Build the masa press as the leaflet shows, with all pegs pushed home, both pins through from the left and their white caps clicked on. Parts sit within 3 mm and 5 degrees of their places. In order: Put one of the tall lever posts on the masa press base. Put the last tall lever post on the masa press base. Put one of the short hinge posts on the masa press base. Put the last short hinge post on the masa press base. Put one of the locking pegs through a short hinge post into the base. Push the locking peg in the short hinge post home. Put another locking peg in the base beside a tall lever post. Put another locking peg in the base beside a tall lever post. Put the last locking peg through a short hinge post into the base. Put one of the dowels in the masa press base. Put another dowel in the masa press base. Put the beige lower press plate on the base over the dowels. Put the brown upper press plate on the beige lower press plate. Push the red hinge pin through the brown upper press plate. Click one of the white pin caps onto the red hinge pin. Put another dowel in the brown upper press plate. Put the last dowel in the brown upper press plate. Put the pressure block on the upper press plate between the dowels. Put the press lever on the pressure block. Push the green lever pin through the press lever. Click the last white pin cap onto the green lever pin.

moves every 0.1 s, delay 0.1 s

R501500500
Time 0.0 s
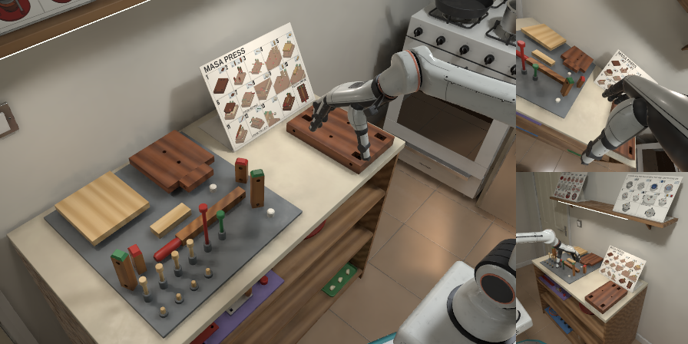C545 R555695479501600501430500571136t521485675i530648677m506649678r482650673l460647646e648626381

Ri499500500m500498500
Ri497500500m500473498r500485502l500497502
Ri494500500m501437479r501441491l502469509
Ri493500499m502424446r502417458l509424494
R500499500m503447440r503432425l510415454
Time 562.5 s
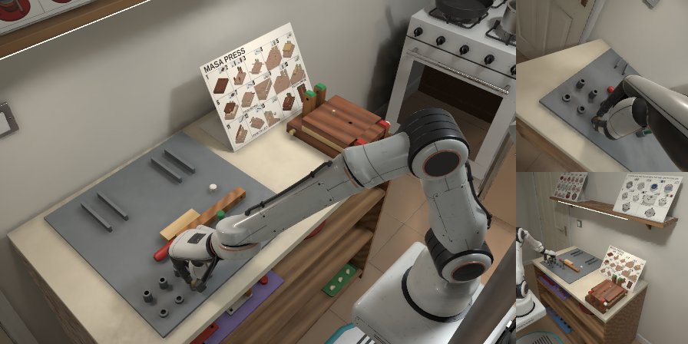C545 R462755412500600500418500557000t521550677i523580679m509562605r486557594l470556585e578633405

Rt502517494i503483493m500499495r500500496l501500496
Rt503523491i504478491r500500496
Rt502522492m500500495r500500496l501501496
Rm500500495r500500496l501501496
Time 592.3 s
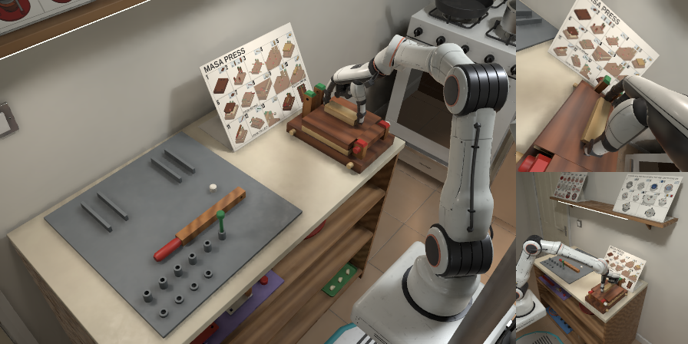C545 R573735561500600500427500568080t521498677i521634679m509564589r486561579l469560572e611635447

hold
R501500498
R501502498
R501503499
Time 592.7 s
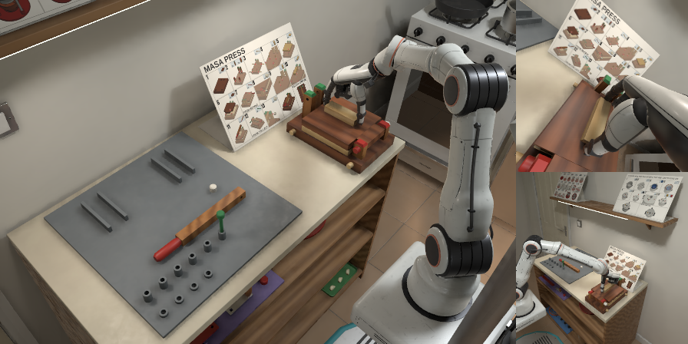C545 R573736561500600500427500568080t521498677i521634679m509564589r486561579l469560572e611635447

R501502499
R500501499
R500501499
R500501499
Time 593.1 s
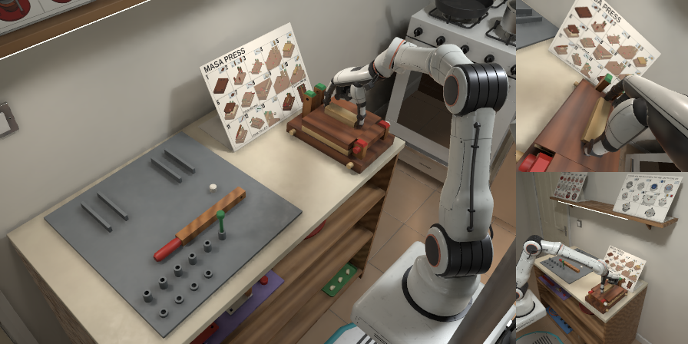C545 R573737561500600500427500568080t521498677i521634679m509564589r486561579l469560572e611635448

R500501499
hold
hold
R500502499
R501503499
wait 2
R500501499t499518501i501482501
R500499498
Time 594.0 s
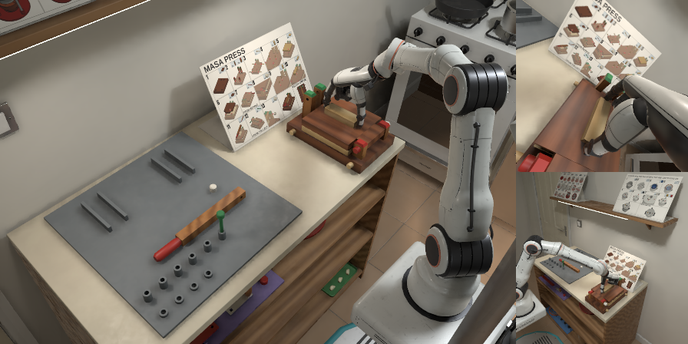C545 R573737561500600500427500568079t521498677i521634679m509564589r486561579l469560572e611635448

hold
R501499499
hold
hold
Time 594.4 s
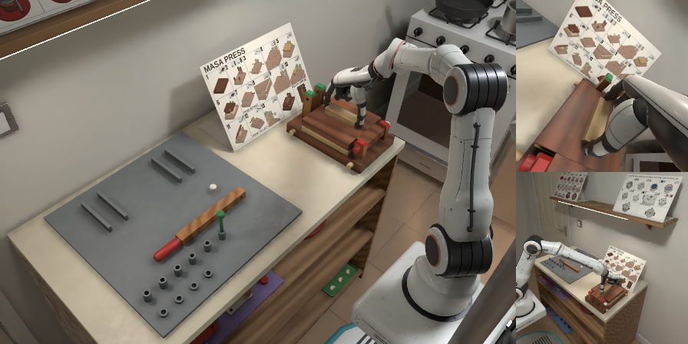C545 R573737561500600500427500568079t520498677i522633678m509564589r486561579l469560572e611635448

Rt501514502i501487502
Rt500505501i500496501
Rt500499500i500501500
R500499499t500499500
Rt500498500i500501500
Rt500498500i500502500
Rt500495500i500507500m500499503r500499502l500499502
Rt501495500m500499508
Ri500504500m500499508r500497508l501497507
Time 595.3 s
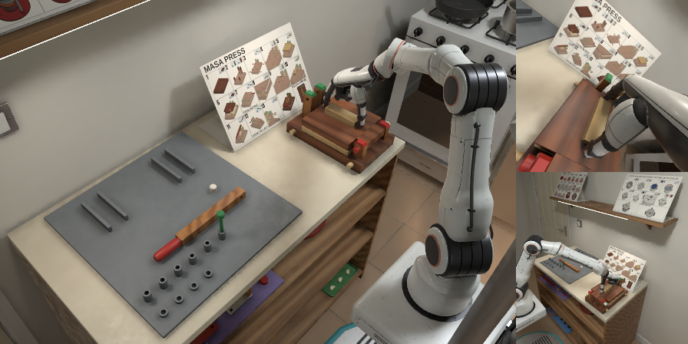C545 R573737561500600500427500568090t520491677i522641678m509564591r486561581l469559573e611635448

Rt501499500i500501500m500500509r500498505l502496506
Rt500499500m500499507r500496506l501498507
Rm500499507r500497505l500499506
R500498499i500501500l500501504
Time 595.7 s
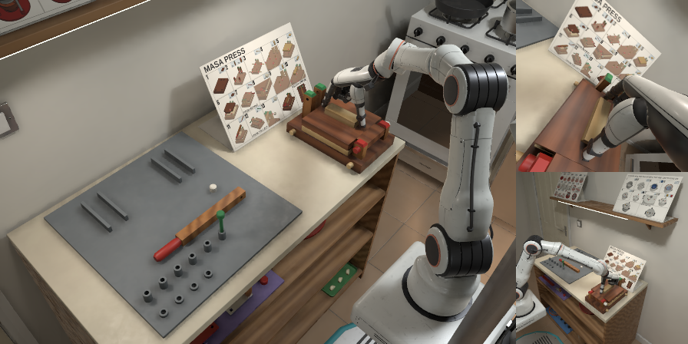C545 R573737561500600500427500568092t521490677i522643678m509562602r486556588l470556581e611635448

R500494499r500500503l500500502
R500488499r500501502
R500481498
R500476496500500499500r500501502
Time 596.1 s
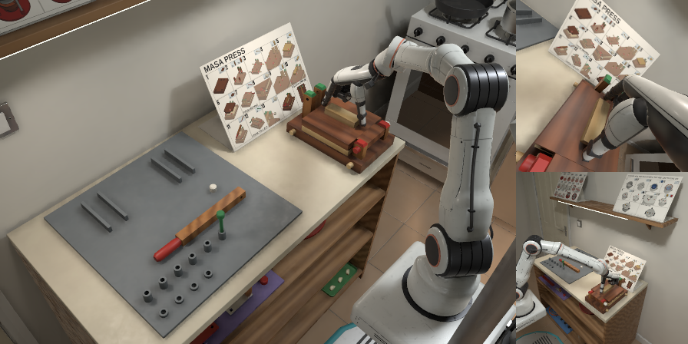C545 R573734561500600500427500568092t521489677i522642678m509562605r486556592l469556584e611634446

R498472491499500498500
R497472487498500497500
R497473485498500497500
R497476485497500497500
